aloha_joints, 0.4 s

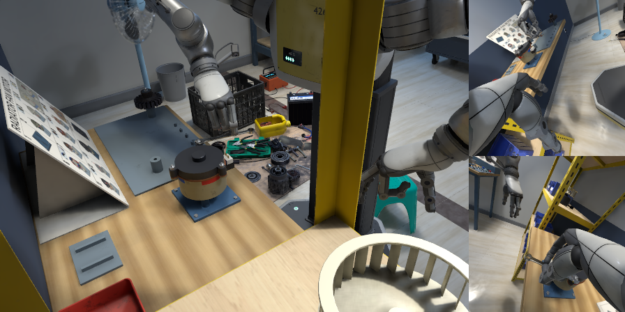R joints 113 54 -106 133 -134 24 -98, 418 14 105, -2 23 -97, 52 83 18, 0, tips 18 43 123, 20 60 124, 7 49 68, -11 47 61. L joints 90 122 -125 130 -52 34 108, 330 369 52, 0 -1 -100, -47 88 0, 104, tips 9 10 133, 26 -112 134, 7 -112 135, -11 -43 71. Torso joints 660. Base. Camera 901 583 553, -53 -63 -56, -72 69 -8
[1.562, 2.121, -2.177, 2.268, -0.915, 0.586, 1.885, 1.00, 0.009, 0.010, 0.133, 0.026, -0.112, 0.134, 0.007, -0.112, 0.135, -0.011, -0.043, 0.071, 1.966, 0.939, -1.853, 2.319, -2.339, 0.414, -1.719, 0.00, 0.018, 0.043, 0.123, 0.020, 0.060, 0.124, 0.007, 0.049, 0.068, -0.011, 0.047, 0.061, 0.660, 0.000, 0.000, 0.000]

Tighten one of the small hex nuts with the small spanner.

[1.563, 2.122, -2.176, 2.268, -0.915, 0.588, 1.886, 0.99, 0.008, 0.010, 0.133, 0.026, -0.112, 0.134, 0.007, -0.113, 0.135, -0.011, -0.043, 0.071, 1.963, 0.933, -1.838, 2.326, -2.344, 0.450, -1.687, 0.00, 0.019, 0.052, 0.119, 0.021, 0.051, 0.119, 0.007, 0.049, 0.068, -0.011, 0.046, 0.062, 0.660, 0.000, 0.000, 0.000]
